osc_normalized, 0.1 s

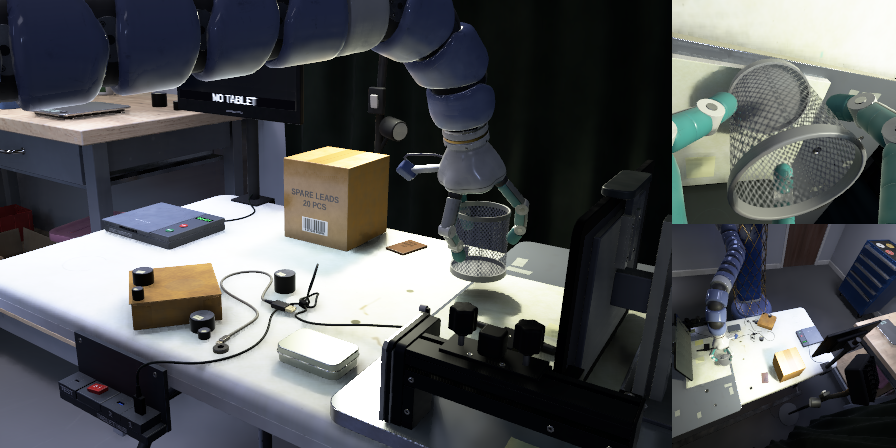R 1007 -428 99, 31 -8 -95, 92 -24 32, 75, tips 0 -48 147, 38 22 146, -39 21 146. Camera 173 -734 392, 79 53 -31, 56 -83 2

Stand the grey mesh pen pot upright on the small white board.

[-0.008, -0.088, -0.029, -0.005, -0.003, -0.026, 0.15, 0.000, 0.000, 0.000, 0.003, 0.008, 0.004, 0.007, 0.006, 0.000]
